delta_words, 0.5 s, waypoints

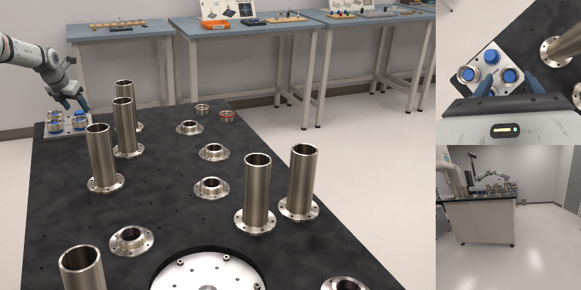R -498 536 1311, 16 88 44, 94 0 -33, 70. Base. Camera 1420, 0 46 89, 100 1 0

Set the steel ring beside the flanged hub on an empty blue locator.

R right 2 down 41 away 1 B500500500
